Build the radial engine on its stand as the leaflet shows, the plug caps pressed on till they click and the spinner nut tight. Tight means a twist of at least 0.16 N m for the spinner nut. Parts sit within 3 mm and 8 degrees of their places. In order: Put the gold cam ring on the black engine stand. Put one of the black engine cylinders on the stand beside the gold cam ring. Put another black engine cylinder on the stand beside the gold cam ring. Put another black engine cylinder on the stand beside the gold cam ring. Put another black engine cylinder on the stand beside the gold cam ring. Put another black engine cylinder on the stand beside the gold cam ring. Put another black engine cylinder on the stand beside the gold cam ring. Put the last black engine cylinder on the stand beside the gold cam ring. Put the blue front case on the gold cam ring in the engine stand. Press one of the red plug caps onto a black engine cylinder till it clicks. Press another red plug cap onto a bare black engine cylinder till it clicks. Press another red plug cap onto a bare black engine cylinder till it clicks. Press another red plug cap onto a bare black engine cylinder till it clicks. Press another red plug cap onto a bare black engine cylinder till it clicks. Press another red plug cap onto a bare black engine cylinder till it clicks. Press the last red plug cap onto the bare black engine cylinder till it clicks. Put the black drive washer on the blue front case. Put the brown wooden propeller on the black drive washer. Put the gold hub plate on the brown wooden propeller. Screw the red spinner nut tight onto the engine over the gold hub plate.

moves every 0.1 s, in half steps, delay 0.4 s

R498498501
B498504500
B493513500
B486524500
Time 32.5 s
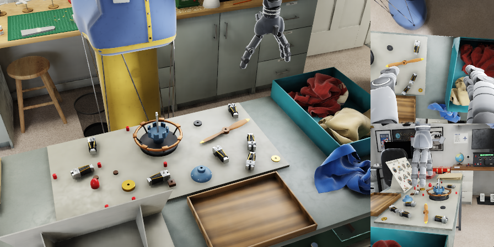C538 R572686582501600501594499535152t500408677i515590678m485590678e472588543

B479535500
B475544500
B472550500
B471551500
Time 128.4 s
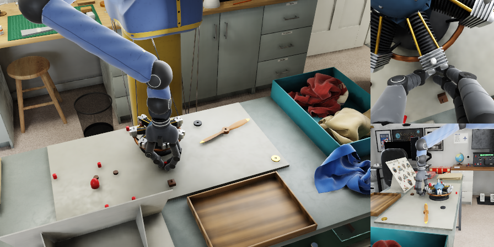C538 R477745504503600500599497490005t500486677i515514679m485511678e386612544

R502440501
R503414503t500504499
R503402505
R502412509e494456509
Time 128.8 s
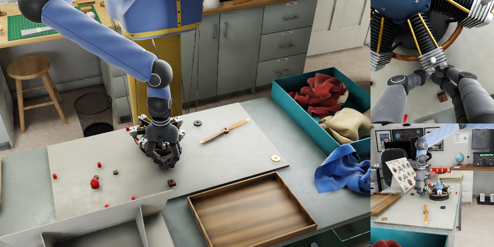C538 R477743504503600500599497490001t500488676i515514678m485508677e386610545

R502434517
R501462535502502499500
R500484554503502495500
R498500545
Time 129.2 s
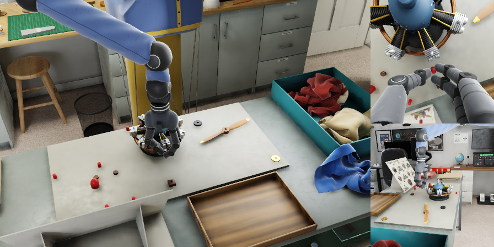C538 R477725505503600500599497490001t500488677i515515679m485508676e383599547

R499508527501502498500
R503510511
R503506505
R501500502
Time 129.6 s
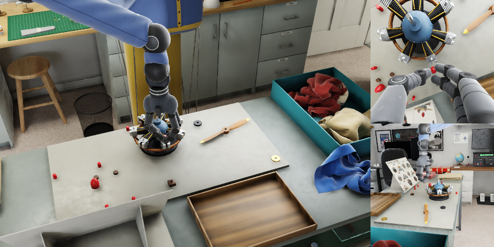C538 R477719513506600501599494489001t500488677i515515679m485508676e377598549

hold
hold
hold
R501502504502498501500
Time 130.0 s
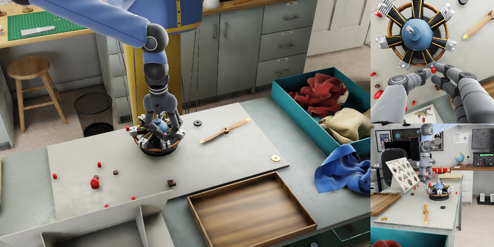C538 R477721515506600501599494488001t500488677i515515679m485508676e377599549

R499508504504498501500
R499510504e511504497
R501508504e507504498
R501506504
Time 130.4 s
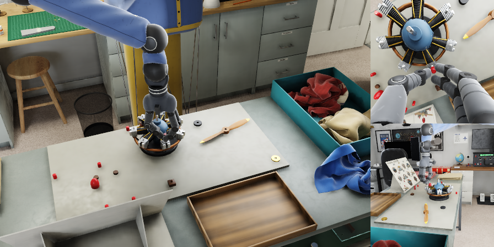C538 R477721515506600501599494488001t500488677i515515679m485508676e377600549

R497506503
R498506501
R499506502t500503499m500500501
Rt500502499i500495498m500501501
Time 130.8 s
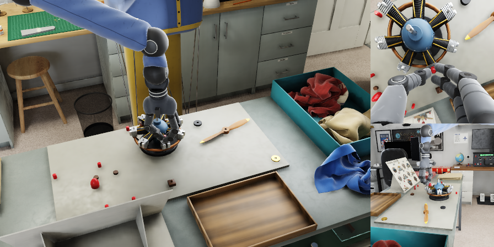C538 R477724515506600503599495489001t500488677i515515679m485508676e378600548

hold
hold
hold
Rt500502500i500496499
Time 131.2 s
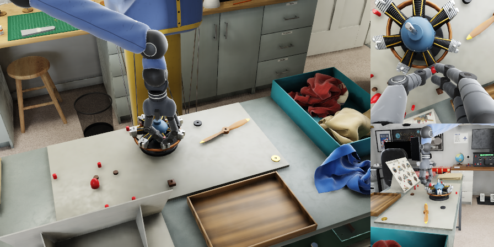C538 R476725515506600503599495489001t500488677i515514678m485508677e377601548

R501496502t500501500i500499500
R501492502t500499500i500501500m500501500
R501488502t500498500i500502500m500502500
R501482502t500496499i500503499m500504500
R505476503t500496499i500504499m500505500
R515476504t500494500m500508501
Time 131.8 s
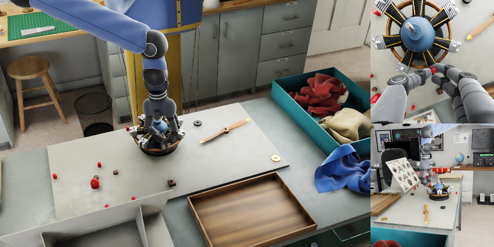C538 R476725515506600503599495489003t500487677i515515679m485509677e377601548

R528478505i500502500m500507501
R529486506
R526496505
R514504504m500501500
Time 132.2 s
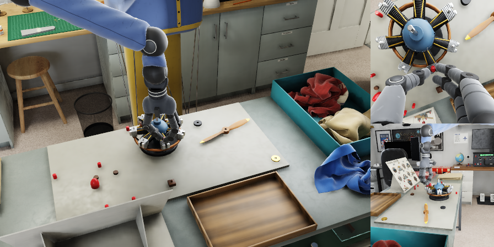C538 R477721515506600503599495489011t500483676i515519678m485513677e378599548

R503506503
R501506504
R501506504
Re507502498
